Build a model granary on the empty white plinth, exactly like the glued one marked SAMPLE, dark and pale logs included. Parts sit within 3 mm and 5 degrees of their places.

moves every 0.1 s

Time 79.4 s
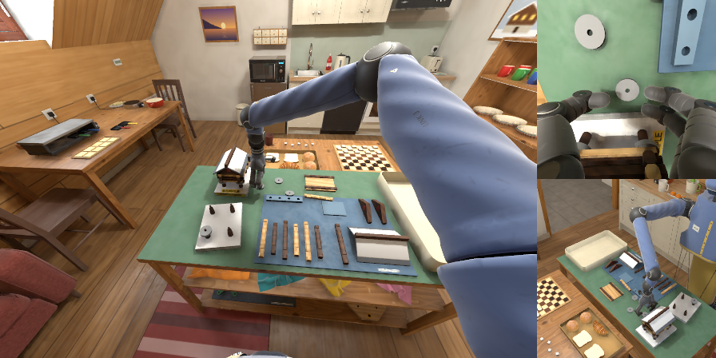C540 R483654426500600500480500402049t500464658i515535660m485534660e555520365

hold
hold
hold
R498509500500499500500
R498517500
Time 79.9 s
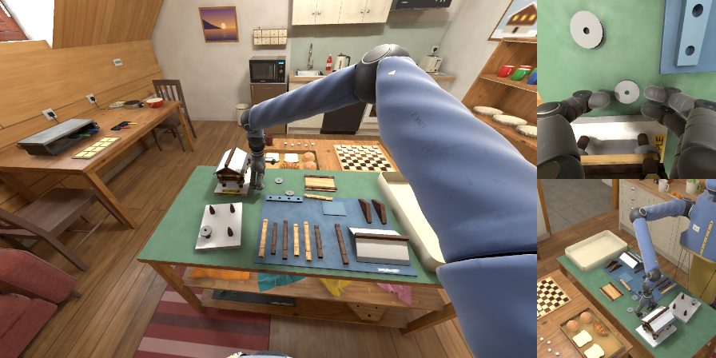C540 R483656427500600501481501402049t500464658i515535660m485534660e555522366

R499518500500499500500
R499514500
R499508499
R499503499
hold
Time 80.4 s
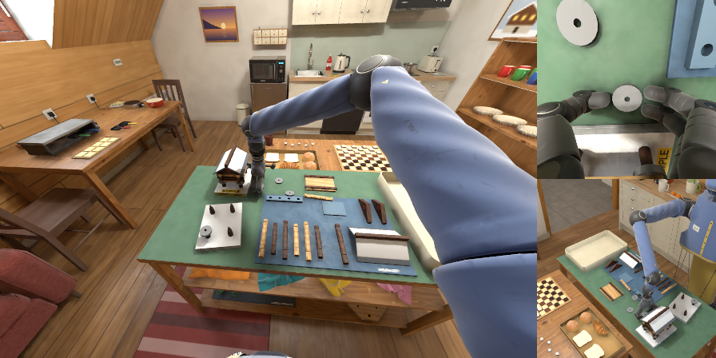C540 R483662427500600500482500402048t500464658i515534660m485534660e554526367

hold
Rt500505500i500495500m500495500
hold
hold
Rt500505500i500495500m500496500
Rt500505500i500495500m500496500
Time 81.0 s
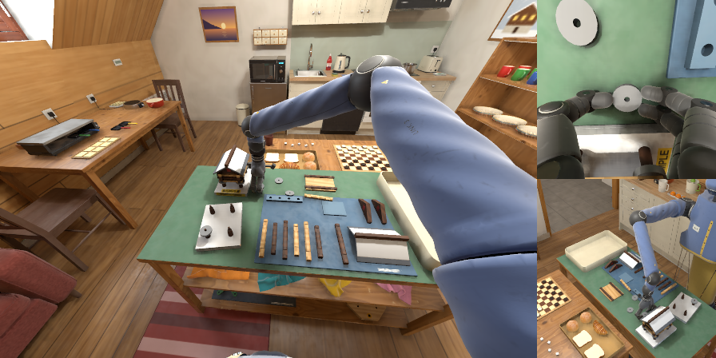C540 R483662427500600500482500402038t500469658i515529660m485529660e555526367

Rt500499500m500500501
Rt500500499i500499500m500499500
Rt500503498i500498499m500497499
Rt500508497i500496498m500495498
Ri500495498m500494498
Rt500508498i500494498m500494498
hold
Rm500494498
Ri500493498
R499497499
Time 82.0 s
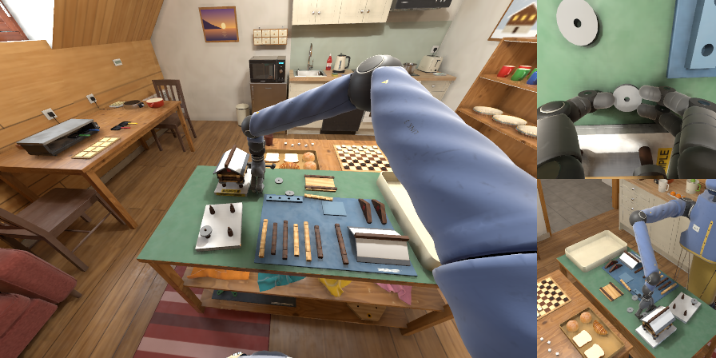C540 R483662427500600501482501402035t500471658i515527660m485528660e555526367

R499491499
R499485500t500505498i500495498m500496499
R499481500
R499484499500500500500
R499492500
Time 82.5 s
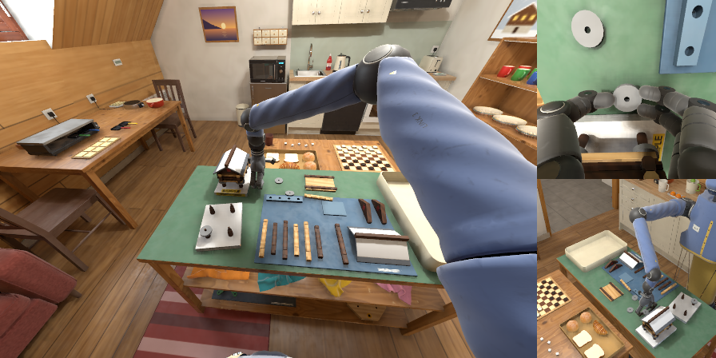C540 R483654426500600501482501402035t500471659i515527660m485528660e556521366

hold
hold
hold
R498489495
R497477489
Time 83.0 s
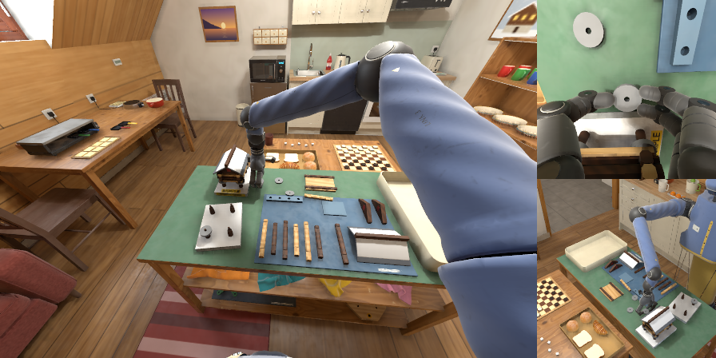C540 R483651425500600501482501402035t500471659i515527660m485528660e556520365

R494472477m500495499e528476491
R492476463
R490482454
R488489450499500499500t500506497i500494497m500495498
R484493449t500507497m500494498e522490494
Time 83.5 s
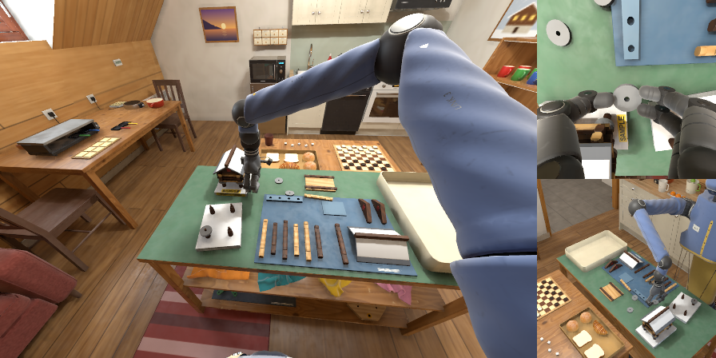C540 R479641406500600502482502402034t500471659i515527660m485528660e561509362

R478495451499499499500t500508497i500493497e516491495
R470495456e507494497
R461495462
R455495471499500499500
R450495479
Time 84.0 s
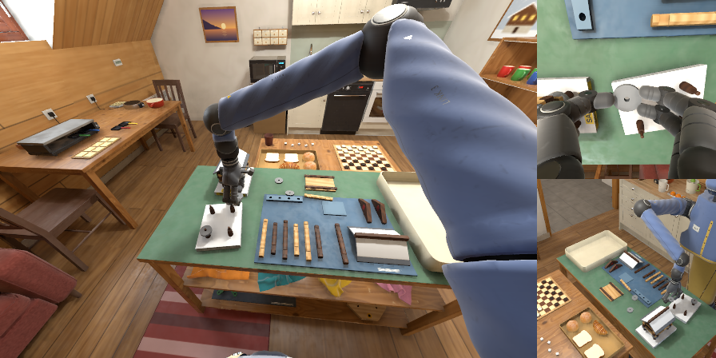C540 R462637385501600501482502402034t500471659i515527660m485528660e550506362

R447497487e478500500
R447498492
R452502494
R460508495500499500500
R471513496
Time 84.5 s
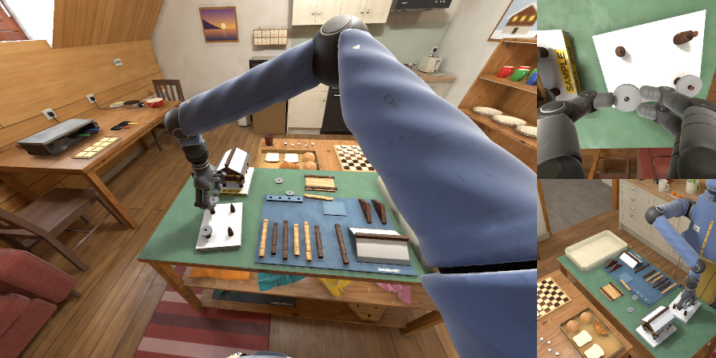C540 R435638380502600500483501401034t500471659i515527660m485528660e527510361

R482516498501500500500
R492512499
hold
hold
hold
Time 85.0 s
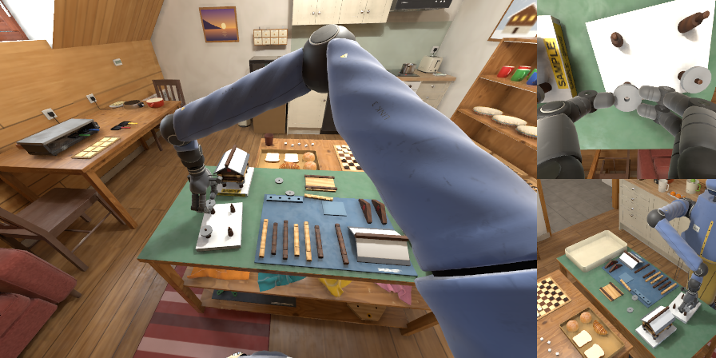C540 R432642379502600501483501402034t500471659i515527660m485528660e522513361

R499503500501499500500
R498505500501498501500
R499506499
R500506500
R499507500
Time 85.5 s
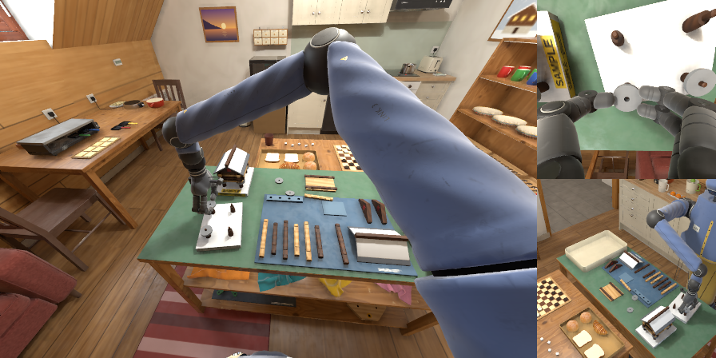C540 R432644379501600502484502401034t500471659i515527660m485528660e523514362

R498508499e520498503
R498510499
R499509500
R500506500
hold
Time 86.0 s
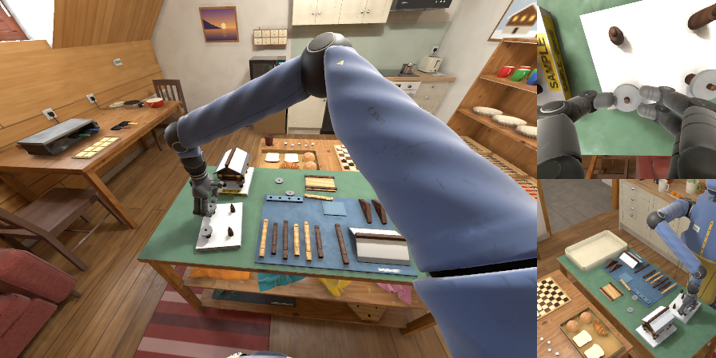C540 R432648379501600502484502401034t500471659i515527660m485528660e522516362

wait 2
Rt500506498i500495498m500495498
Rt500502499i500498499m500498499
Rt500499500i500501500m500501500
Rt500498500i500502500m500502500
Rt500496500i500504500m500504500
Rt500495500i500505500m500505500
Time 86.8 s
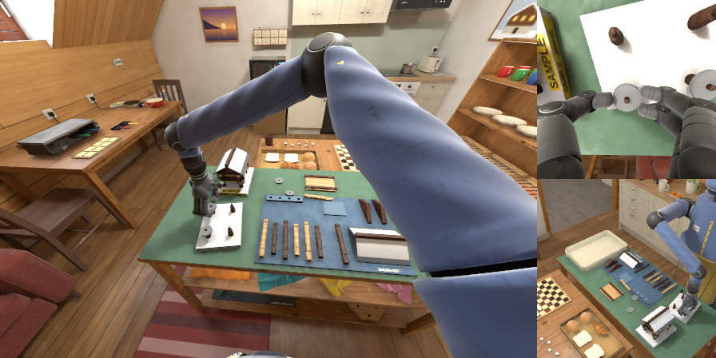C540 R432648379501600502484502401039t500469659i515529660m485530660e522516362

Rt500495500i500506500m500505500
hold
hold
hold
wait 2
R499498500
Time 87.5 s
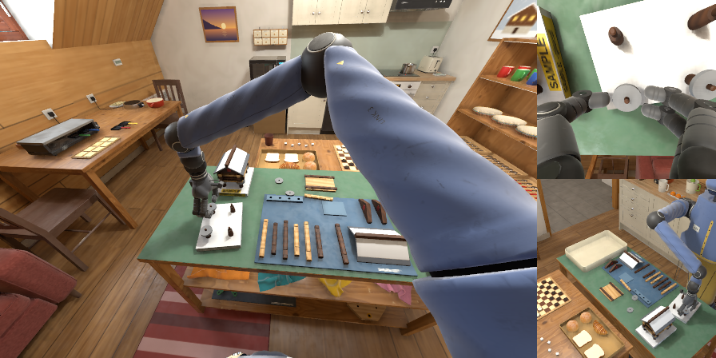C540 R432648379501600502484502401049t500464659i515535660m485535660e522516362

R500489500
R505480500500502500500
R519480502499508500500
R533486504497513500500
R544494506496517500500e568497506
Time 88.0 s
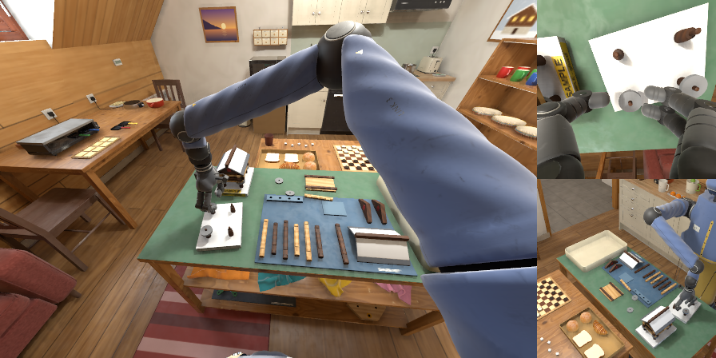C540 R438640380501600501477501403049t500464659i515535660m485535660e533512363

R547501505496518500500e570502505
R548505505496519499500e572507504
R548507506495519499500e570508501
R548508508495519499500
R548508511495519498500
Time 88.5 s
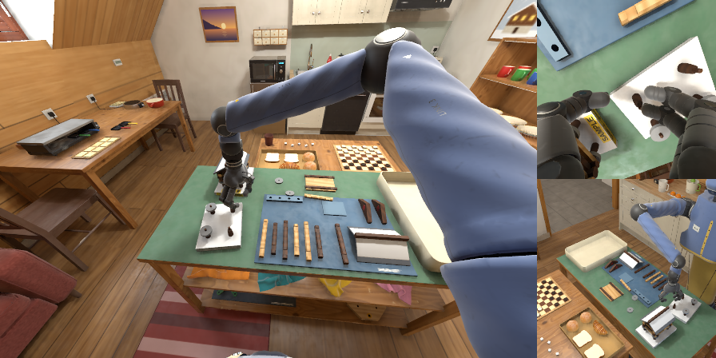C540 R467641384499600493442493419049t500464659i515535660m485535660e558515364

R547508513496518498500
R546508516496518498500
R545508519496519497500e555509492
R543508521495519497500e549507491
R542508525496519497500
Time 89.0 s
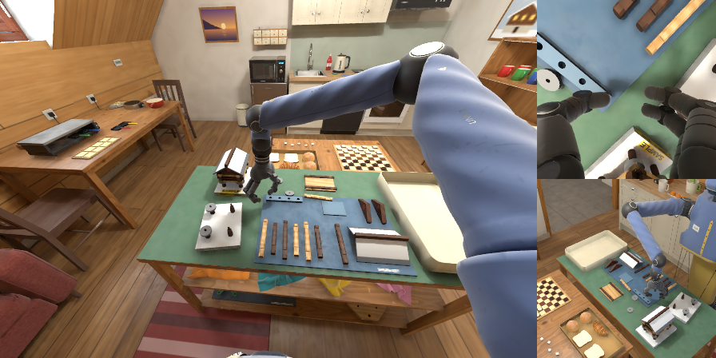C540 R489645392499599486419490442049t500464659i515535660m485535660e578520363

R541508526496518497500
R541508528496518496500
R539508527496518496500
R535509525496516496500e524506494
R530509522497514496500e516496494
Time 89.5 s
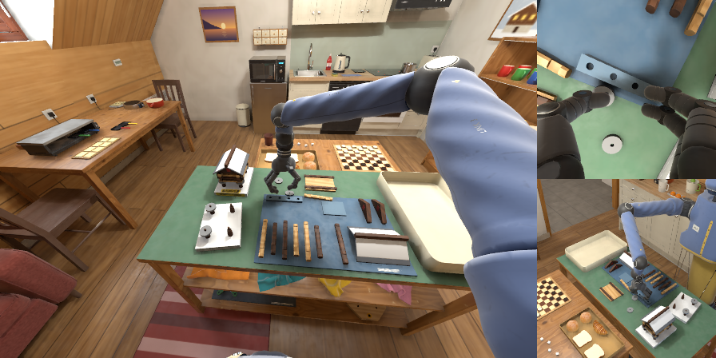C540 R513650407497597477403491476049t500464659i515535660m485535660e587526361

R523510517498510497500e514497495
R516510512499505498500
R509508506500502499500
hold
hold
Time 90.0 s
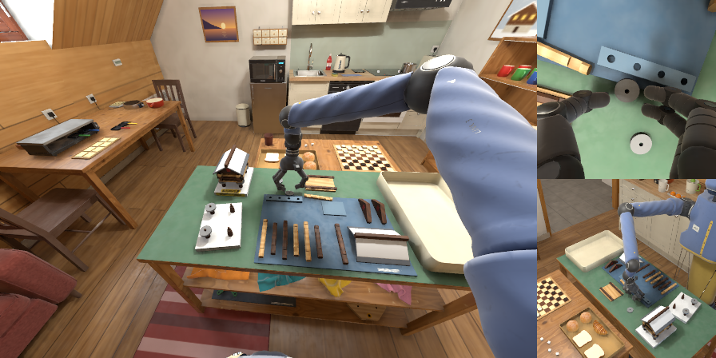C540 R522654413497597475401493486049t500464659i515535660m485535660e587525361

hold
hold
hold
R499508497501499500500
R499516494
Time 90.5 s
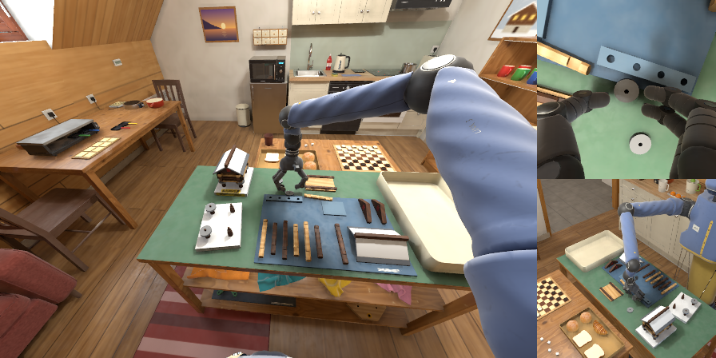C540 R521655413497597475401494485049t500464659i515535660m485535660e587526362

R499518494
R499514496
R499508497
R499503498500499500500
hold
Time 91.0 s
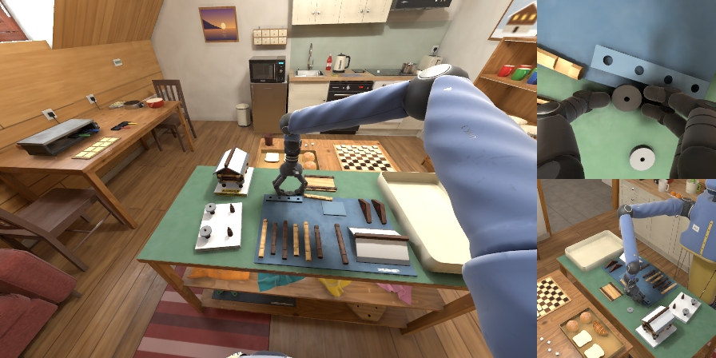C540 R521661411497597476401493485049t500464659i515534660m485535660e588530362

hold
Rt500504500i500496501m500496500
Rt500505500i500495501m500495500
Rm500495500
Rt500506500i500495500m500495500
